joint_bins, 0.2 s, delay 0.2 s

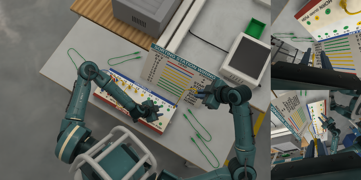R joints 113 42 -78 79 126 -97 -39, 473 -157 523, 0 52 -86, -100 1 1, 10. L joints 96 21 -115 121 40 -51 78, 408 -47 190, 45 -45 -77, 71 70 0, 33. Torso joints 471. Base. Camera 100 -52 1511, 25 13 -96, 48 -88 1

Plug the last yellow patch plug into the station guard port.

130 129 123 129 130 131 127 0 126 119 128 112 130 136 126 76 129 128 128 128
